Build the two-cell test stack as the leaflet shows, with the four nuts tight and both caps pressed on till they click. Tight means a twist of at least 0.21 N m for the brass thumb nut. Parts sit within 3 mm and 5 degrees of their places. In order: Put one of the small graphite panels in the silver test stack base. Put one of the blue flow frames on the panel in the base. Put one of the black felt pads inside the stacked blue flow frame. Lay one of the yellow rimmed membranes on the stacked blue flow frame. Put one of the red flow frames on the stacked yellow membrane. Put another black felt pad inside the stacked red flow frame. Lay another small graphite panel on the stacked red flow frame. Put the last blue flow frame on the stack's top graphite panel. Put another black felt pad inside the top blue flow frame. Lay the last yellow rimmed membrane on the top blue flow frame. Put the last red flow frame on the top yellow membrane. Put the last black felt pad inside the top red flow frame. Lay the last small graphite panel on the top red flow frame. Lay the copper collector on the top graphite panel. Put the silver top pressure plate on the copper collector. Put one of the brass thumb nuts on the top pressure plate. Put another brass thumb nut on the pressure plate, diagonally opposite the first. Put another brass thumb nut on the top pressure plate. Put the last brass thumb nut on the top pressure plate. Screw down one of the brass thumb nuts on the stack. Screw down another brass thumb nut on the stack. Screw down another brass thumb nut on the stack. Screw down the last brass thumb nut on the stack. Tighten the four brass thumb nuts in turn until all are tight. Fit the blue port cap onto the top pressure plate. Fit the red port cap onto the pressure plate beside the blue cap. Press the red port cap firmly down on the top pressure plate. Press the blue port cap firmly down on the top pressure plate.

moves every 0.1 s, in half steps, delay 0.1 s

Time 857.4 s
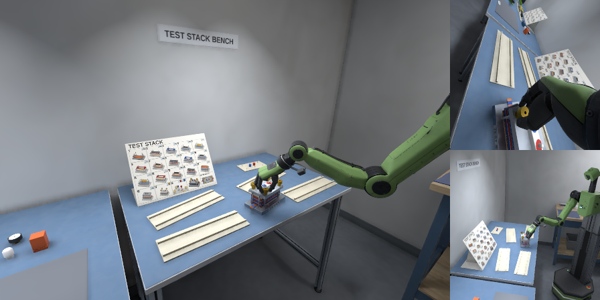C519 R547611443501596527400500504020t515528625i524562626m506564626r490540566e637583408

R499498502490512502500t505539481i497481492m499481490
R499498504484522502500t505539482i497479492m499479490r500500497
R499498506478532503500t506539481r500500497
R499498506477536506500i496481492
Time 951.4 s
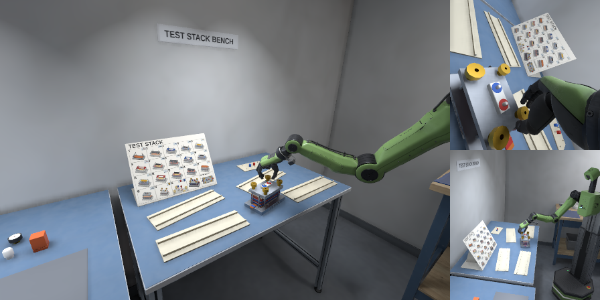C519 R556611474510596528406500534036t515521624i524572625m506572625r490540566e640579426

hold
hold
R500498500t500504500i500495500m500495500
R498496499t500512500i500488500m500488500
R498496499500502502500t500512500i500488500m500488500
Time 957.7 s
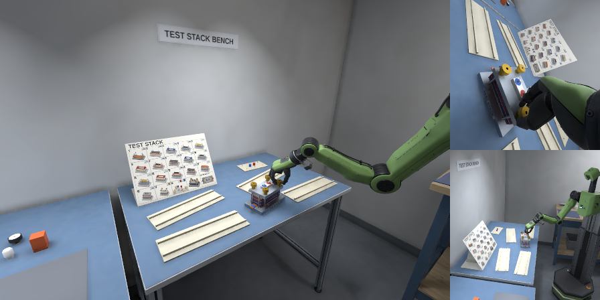C519 R567611462509596527405500531022t515527626i524563626m506564627r490540566e652587420

R500500500498502500500t504533485i498487494m499487492r500500497
R500498502497508503500t505539481i497482493m499482491
R499496502491514504500t505537482r500500497
R497496505485526508500t506537482i497481493m500481491r500500497
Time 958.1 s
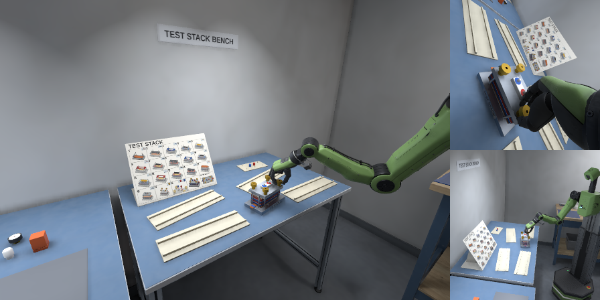C519 R568612461510597523407501537018t513531624i524564625m505565625r490540563e652586421

R497496507480536511500
R500494508478540513500t509538482m500481492r500500497
R502496508478540513500
R502496508481540515500
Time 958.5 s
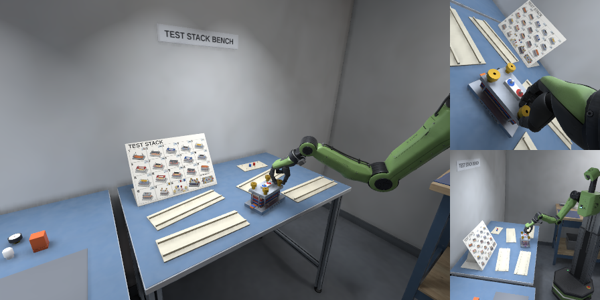C519 R567612462505600505420500560018t510530624i525561624m508565624r490540559e651585422

R504496509482540519500t512539481i496485494r500501498
R506498509482540521500
R508498508482540521500
R510498508483538523500t512538481i497487495m497480491r500501499
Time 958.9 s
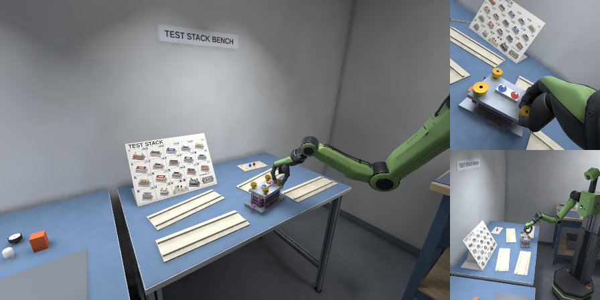C519 R567611462490599492441500581016t510531624i524559624m508566625r490541557e654586423

R510500508485536524500
R510500508489530521500t515537481m497478490r500501499
R510500508492522516500
R510500508496512509500t517537481m498477489r500501499
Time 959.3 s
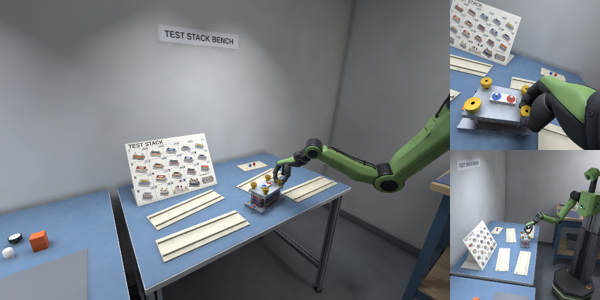C519 R567611462473595487458500591016t509532623i524559624m508567625r490542556e659588423

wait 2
Rt514528489i497490496m497481493
Rt505510498i499496499m498493498
Rt500499500i500501500m500501500
Rt500498500i500502500m500502500
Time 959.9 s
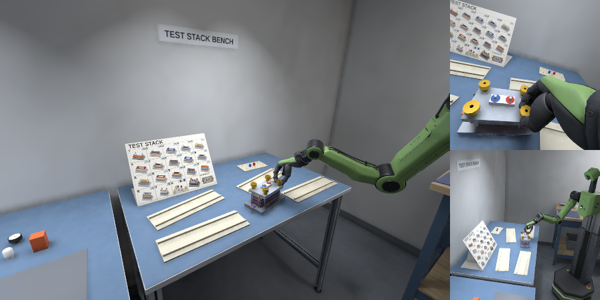C519 R567611462471595487459500591018t509531624i524560625m508567626r490543556e659588423

Rt500498500i500503500m500503500
Rt500497499i499503499m500504499
R504500501500502500500t503492500i500508500m499506500r500498504
R500500500t505492501i499509500m499503500r500497506
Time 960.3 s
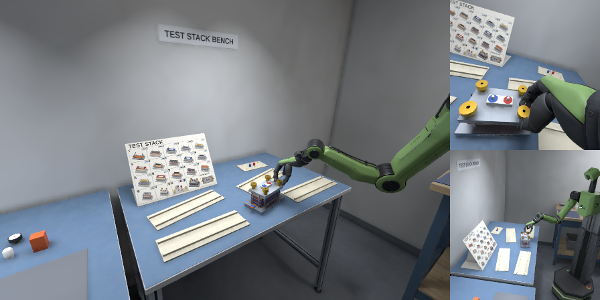C519 R568611463471595487461500592026t509527623i525565625m508571625r490543556e660588423

R498500499500500500500t505495501m499500500r500497507
Rt503499501i499502500m499498500r500499506
R500500500r500500504
R500498500t501501500r500500503
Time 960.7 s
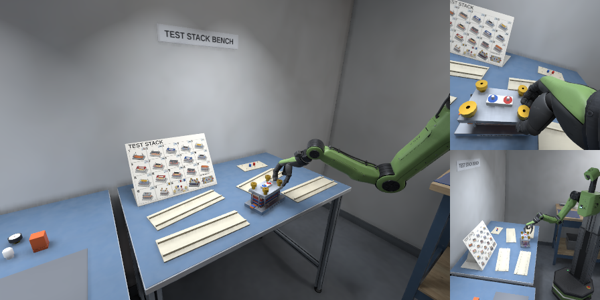C519 R568611463471595487461500592037t514521624i524573625m507572625r490540564e660588423

R500492500
R500482500501500498500r500500501
R500474502503498495500
R490472509511482487500
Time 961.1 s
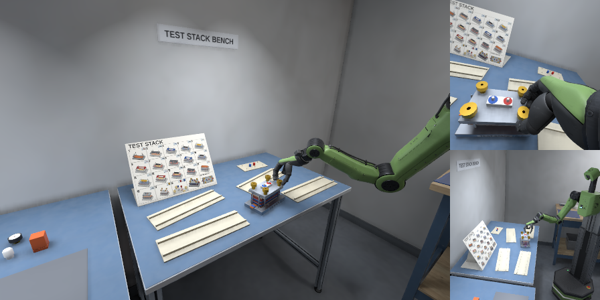C519 R568609463472595488460500592035t515522624i524572625m507572625r490540566e658587424

R477476516522464478500
R470486519527454475500
R470494519528452473500
R470498519528450473500
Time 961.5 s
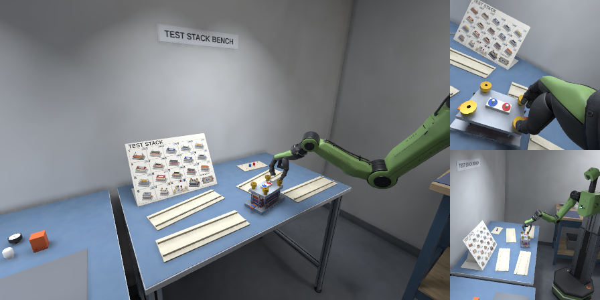C519 R564605467489599498437494577035t515522624i524572625m507572625r490540566e649583426

R472500519529450475500
R474500519529450475500
R474502519527452475500
R479516515520464481500
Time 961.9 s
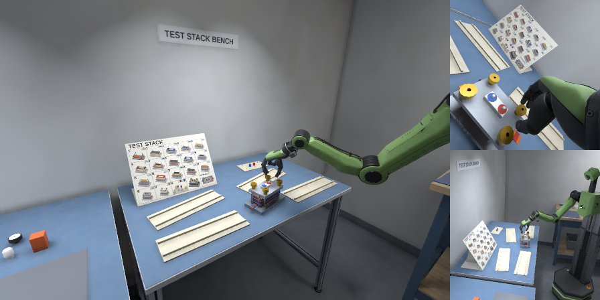C519 R558605472506598519412496548035t515522624i524572625m507572625r490540566e641579427

R488532509511476487500
R497532503
R500522500
R502512500
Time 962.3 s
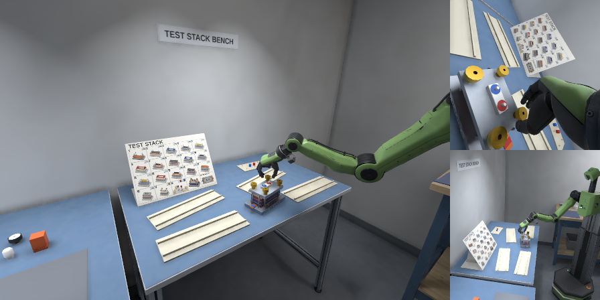C519 R556610474511596527406501534035t515522624i524572625m507572625r490540566e640579426

R500504500
hold
hold
Rt500504500i500496500m500496500
R500498500500500502500t500512500i500488500m500488500
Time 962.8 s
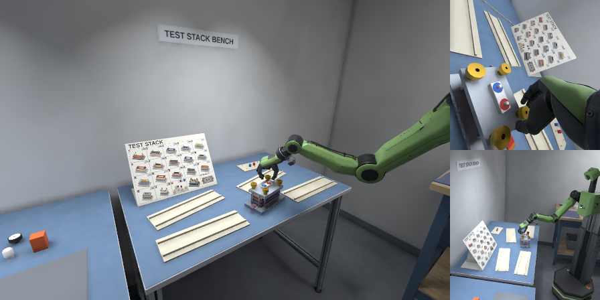C519 R556611474510596527406500534034t515522624i524571625m507571625r490540566e640579426

Rm500488500
Rt500511500i500489500m500489500
Rt501510496i499498498m499496497r500500499
R500500500498502500500t503525490i498491495m499490493r500500497
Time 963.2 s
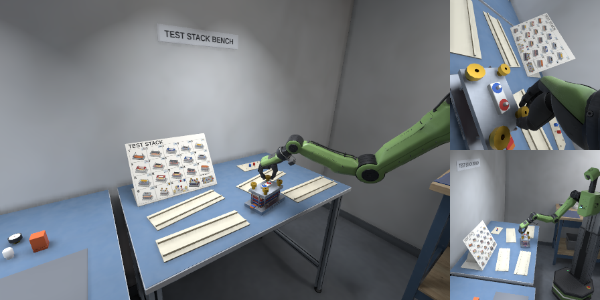C519 R556611474509596528406499534021t515527626i524563626m507563627r490540566e640579426

R500500502494508501500t505538481i497485492m499484489
R499498502491514504500t505538482i497483493m499483491r500500497
R499496502485524508500i497482494m499481492r500500497
R499494504480534511500t507537483
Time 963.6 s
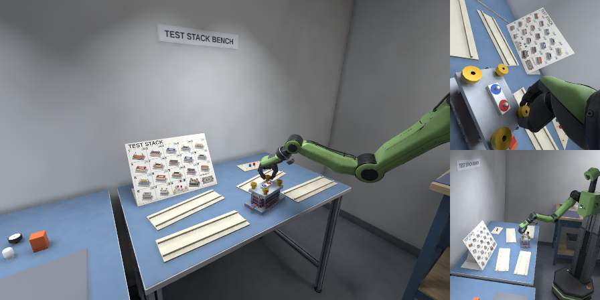C519 R556612474510598520410500544018t512530624i523563624m506564624r490540562e640578427

R500494508478540513500r500500497
R502496508479540515500t510538482m499481491r500501497
R504496507481540517500
R506496509482540519500t513539481i498485494r500501498
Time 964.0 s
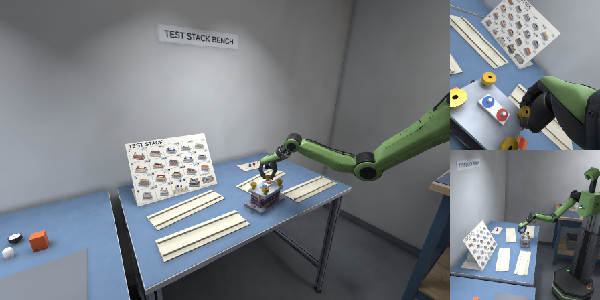C519 R556611474502600502427500568018t509530624i523560624m508564625r490541558e640577428

R506498509482540521500
R508498508483540523500m497480491r500501498
R510498508483538525500
R510500508485536524500t514537482i497488495m498478490r500501499
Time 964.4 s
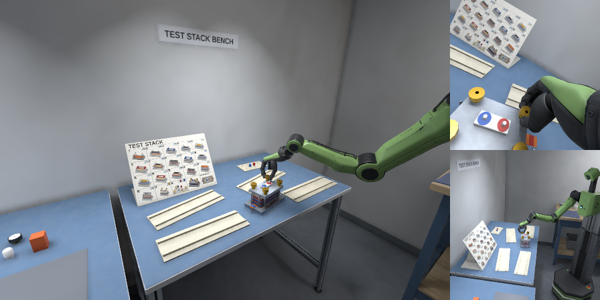C519 R556611474484598491449499586016t508531623i524559624m505566625r490542556e643579428

R512500507489530521500
R510500508492522516500t517537482m499477489r500501499
R508500506496512509500
hold
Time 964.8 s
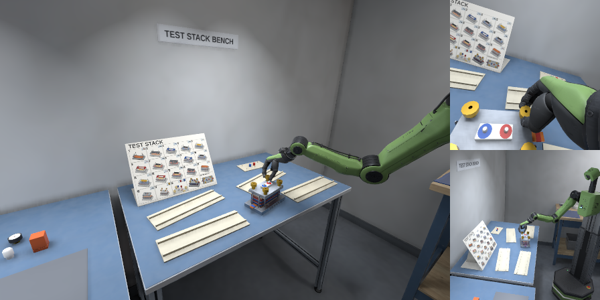C519 R556611474471595489462499593016t508531623i524559625m505566625r490543556e647581428

Rt519537482i497486494
hold
Rt515528489i498489495m502484493
Rt504510497i499496498m501495498
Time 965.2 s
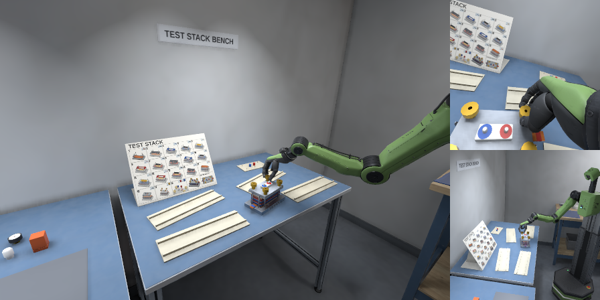C519 R556611474471595489462499593016t510531623i525560625m503565625r490543555e647581428

Rt498500500i500501500m500501500
Rt498498500i499502500m499502500
Rt499498500i499503500m499503500
R505500503500502500500t500497499i499504500m499505500
Rt503492500i500509500m502507500r500498505
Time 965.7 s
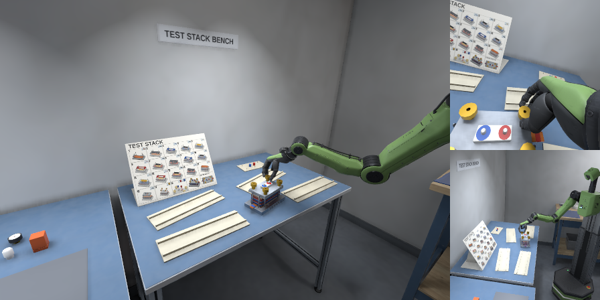C519 R556611475470595489463500593023t508527624i524564625m502567625r490543555e647581428

Rt506492500i500509500m503504500r500499505
Rt505496501i500506500r500499505
Rt503500501m502500500r500499506
Rm502500500
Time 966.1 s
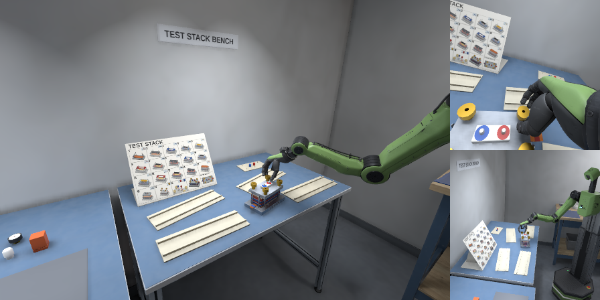C519 R557611475470595489463500593037t513520624i524572625m505572625r490542561e648581428

R500498500t501501500r500499504
R500494500
R500482498t501500500r500500501
R501472498503496495500
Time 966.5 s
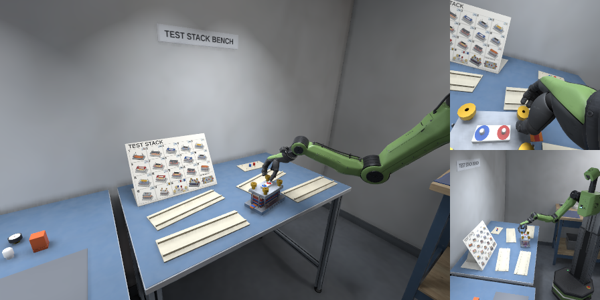C519 R557610475470595489463500593036t514522624i524572625m506572625r490540565e647581429

R507470488511480487500
R511474477522462478500
R515486470527452473500
R517496469528448473500
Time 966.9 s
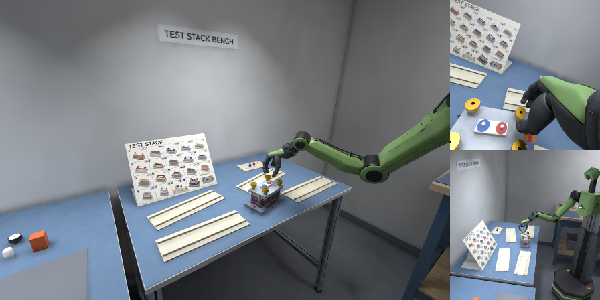C519 R559604472483598495446495584036t515521624i524572625m506572625r490540566e647581428

R517500467528448473500
R517500467528446473500
R519502467528446473500
R519506469525450474500
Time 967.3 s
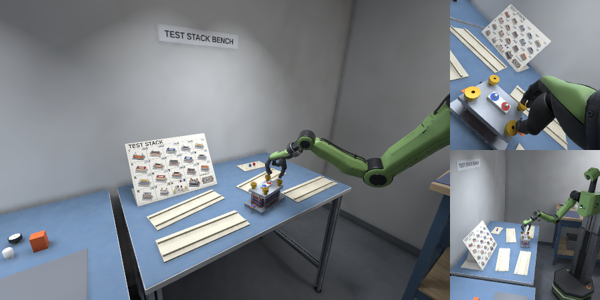C519 R564604466502599514416494554036t515521624i524572625m506572625r490540566e649584424

R515518476518462481500
R508532484511474487500
R504532493505486495500
R500524498
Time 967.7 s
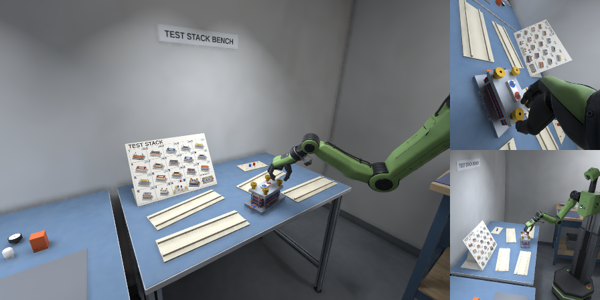C519 R567609462509596528405500531036t515521624i524572625m506572625r490540566e652586421

R500514498
hold
R500502500i500501501
hold
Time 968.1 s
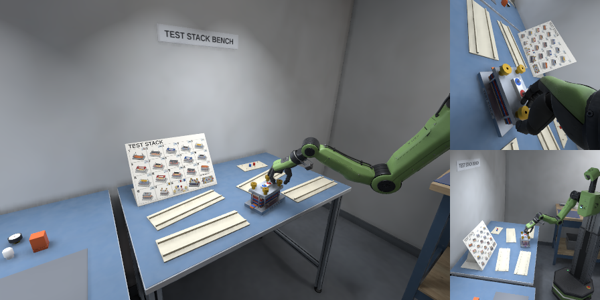C519 R567611462508596528405499530035t515521624i524571625m506572625r490540566e652587420

Rt500504500i500498501m500496500
R499502502500500498500t500512500i500490500m500488500
R499502502498502499500i500488500
Rt500511500i500491500m500489500
Rt501507498i499497499m500497499
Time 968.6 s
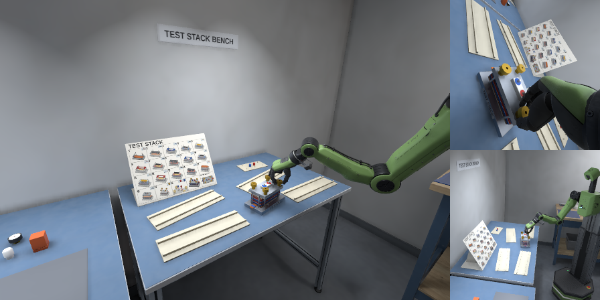C519 R567611462509596527405500531021t514527625i524563626m507563626r490540566e652586420

R500500500t503523492i498490496m499491495r500500498
R500502500498502500500t505536484i497483493m499484491r500500497
R499500502494508501500t505540481i497480492m499482490
R499498502491514504500t506541481i497479492m499481491r500500497
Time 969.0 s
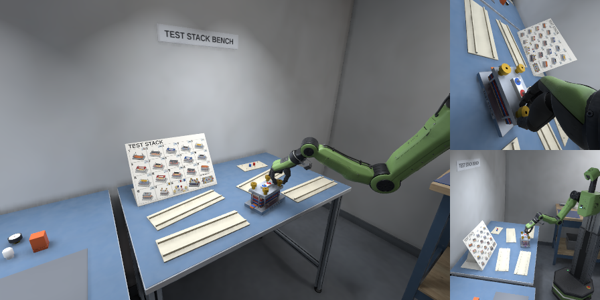C519 R567611462510596525406501534019t514529624i524563626m507563625r490540563e651586421

R499498504485526508500r500500497
R499498506480534511500
R501498506478538513500t509540480r500500497
R502496508478540513500
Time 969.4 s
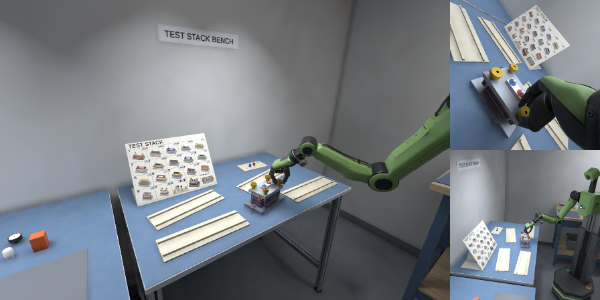C519 R567612462506599510416500555017t510529624i525560625m506563625r490540560e651586422

R502496508481540515500
R504498507481540517500t513540481r500501498
R506498507482540521500t516540481
R506498507483538523500
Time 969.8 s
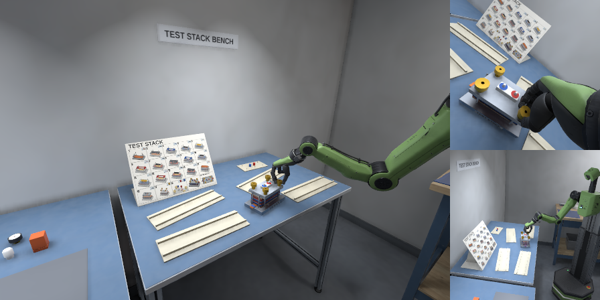C519 R567611462494600495436500576015t505530623i525559625m506563625r490541557e653586423

R507498504483538523500t520540480m499479490r500501499
R507500504485536524500
R507500504489528521500t523539480i495483492m497478489r500501499
R505500503492522516500
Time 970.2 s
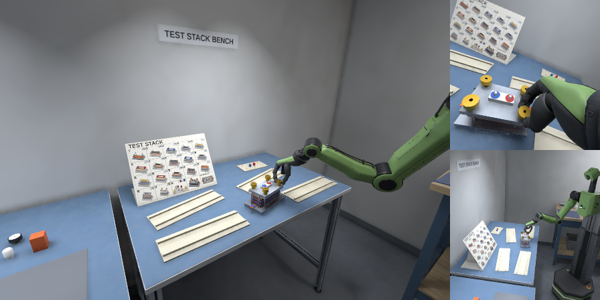C519 R568611463476596488456500590014t503532622i526559625m511564625r490542556e658587423

R503500503494512510500t526538480i494482491m494476488r500501499
Ri494480491m499478490
hold
hold
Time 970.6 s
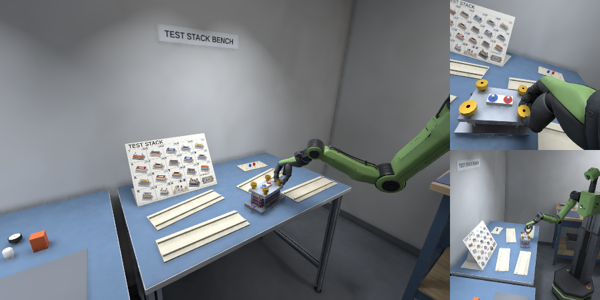C519 R569612463472595488460500592014t507533622i524563626m509562625r490543555e660587424

R496498499t516529489i497481493m496484492
R491498496t504511497i500493498m498496498
Rt497500500i501501500m500504501
Rt498498500i501502500m501505501
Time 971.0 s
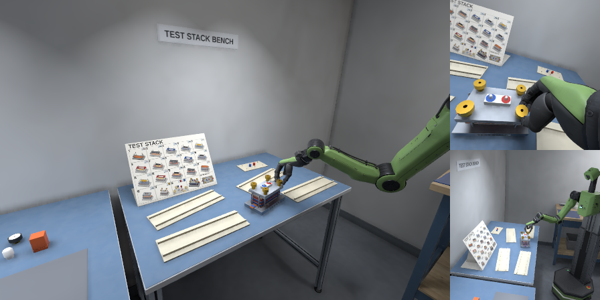C519 R569611463472595487461500592016t506532623i524563626m508561624r490543555e660587424

Rt499497500i501503500m501506501
Rt500496499i501504499m500505500
R498500499t507490501i500508500m500511500r500498504
R500500500500500500500t511490502i499507500m498509500r500497506
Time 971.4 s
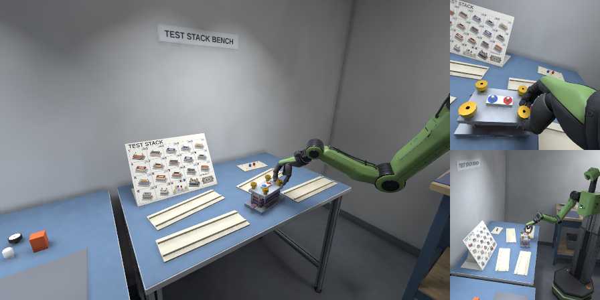C519 R567611463471595487461500592028t505526623i525568626m509569625r490543556e659587423

Rt510494502i499504500m498504500r500497507
Rt505499500m498499500r500499506
Rt501502500r500500505
R500498500t500502500
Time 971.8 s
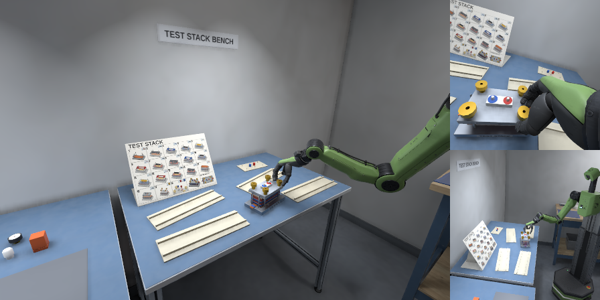C519 R568611463471595487461500592037t515521624i524572626m507573625r490540564e659587424

R500492500
R500482500
R498474500503496497500
R487472507511480487500
